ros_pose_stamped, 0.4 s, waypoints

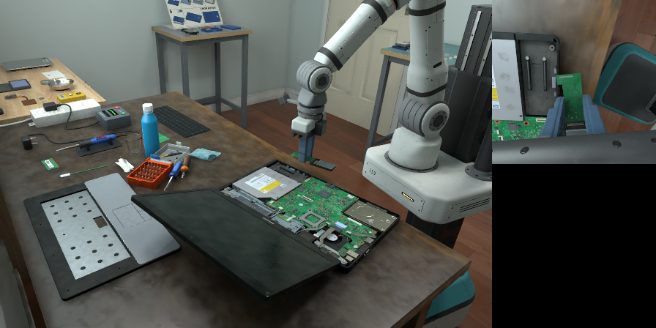R 464 -12 53, 0 0 -100, -86 -50 0, 23. Base. Camera 1002 771 546, -36 -79 -49, -91 40 2
pose: {position: {x: 0.4637, y: -0.0117, z: 0.0532}, orientation: {x: 0.867, y: -0.498, z: -0.001, w: 0.002}}
gripper: {position: 0.0228}
base: {forward: 0.0000, left: 0.0000, turn_left: 0.000}

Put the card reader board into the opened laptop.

pose: {position: {x: 0.4696, y: -0.0088, z: 0.0540}, orientation: {x: 0.928, y: -0.372, z: 0.000, w: 0.002}}
gripper: {position: 0.0000}
